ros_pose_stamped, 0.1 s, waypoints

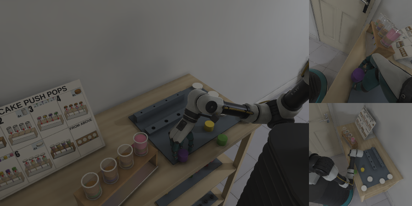R 378 -210 43, -12 17 -98, 82 57 0, 37, tips 15 11 125, 15 82 126, 6 43 74, -10 40 66, -21 39 60. Base. Camera 484 382 803, 1 -76 -65, -100 -2 1
pose: {position: {x: 0.3778, y: -0.2099, z: 0.0430}, orientation: {x: -0.462, y: -0.881, z: -0.048, w: 0.094}}
gripper: {position: 0.0373}
thumb: {thumb_x: 0.0148, thumb_y: 0.0106, thumb_z: 0.1247}
index: {index_x: 0.0150, index_y: 0.0824, index_z: 0.1255}
middle: {middle_x: 0.0063, middle_y: 0.0434, middle_z: 0.0743}
ring: {ring_x: -0.0097, ring_y: 0.0401, ring_z: 0.0659}
little: {little_x: -0.0213, little_y: 0.0390, little_z: 0.0596}
base: {forward: 0.0000, left: 0.0000, turn_left: 0.000}

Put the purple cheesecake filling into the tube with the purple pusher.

pose: {position: {x: 0.3777, y: -0.2098, z: 0.0436}, orientation: {x: -0.462, y: -0.881, z: -0.048, w: 0.094}}
gripper: {position: 0.0273}
thumb: {thumb_x: 0.0148, thumb_y: 0.0172, thumb_z: 0.1247}
index: {index_x: 0.0151, index_y: 0.0736, index_z: 0.1255}
middle: {middle_x: 0.0063, middle_y: 0.0435, middle_z: 0.0738}
ring: {ring_x: -0.0098, ring_y: 0.0410, ring_z: 0.0646}
little: {little_x: -0.0213, little_y: 0.0390, little_z: 0.0588}
base: {forward: 0.0001, left: 0.0001, turn_left: 0.000}
